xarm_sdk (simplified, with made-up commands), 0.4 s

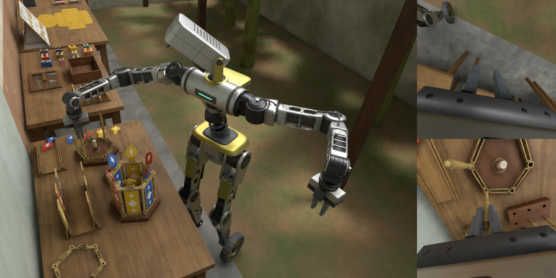R 450 -504 194, 0 0 -100, -89 45 0, 11. L 219 612 342, 0 0 -100, 26 97 0, 27. Base. Camera 1058 740 1233, -62 -46 -63, -63 77 5
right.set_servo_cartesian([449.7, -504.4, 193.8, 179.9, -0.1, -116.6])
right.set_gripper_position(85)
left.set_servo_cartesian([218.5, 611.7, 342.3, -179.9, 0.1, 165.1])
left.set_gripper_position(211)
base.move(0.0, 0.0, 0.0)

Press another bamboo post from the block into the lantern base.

right.set_servo_cartesian([449.6, -503.5, 185.7, 179.9, -0.1, -116.6])
right.set_gripper_position(0)
